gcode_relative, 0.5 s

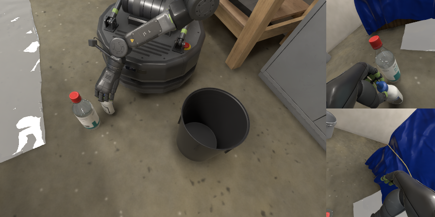R 555 -198 618, 0 0 -100, 100 0 0, 96, tips 15 -12 123, 21 106 124, 4 106 125, -13 107 122, -28 104 102. L 388 -72 153, 1 -21 -98, -100 0 -1, 22, tips 15 -29 124, 21 -66 126, 4 -65 125, -12 -59 122, -28 -62 109. Camera 720 256 807, -48 -9 -87, -33 94 8

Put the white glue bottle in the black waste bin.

T2 G91 G1 X2.9 Y7.3 Z54.8 A0.0 B0.0 C0.0 S6.8
T2 M100 (thumb) 0.9 -0.6 -1.0
T2 M100 (index) -0.1 0.9 -0.9
